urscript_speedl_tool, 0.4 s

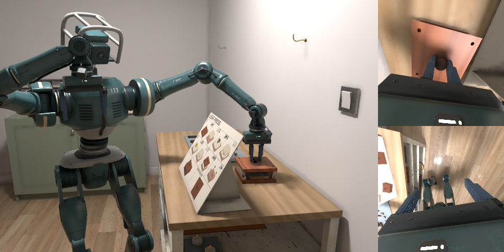R -329 182 929, 0 100 0, -85 0 -53, 110. L 289 433 1218, 1 100 1, -100 1 -7, 27. Base. Camera 516, 0 23 97, 100 0 0

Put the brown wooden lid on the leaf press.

speedl(in_tool([0.000, 0.000, 0.000, 0.00, 0.00, 0.00]), a=5) # right
rq_move(0) # right
speedl(in_tool([0.009, 0.000, 0.012, 0.00, 0.00, 0.00]), a=5) # left
rq_move(255) # left
set_base([0.000, 0.000, 0.000])
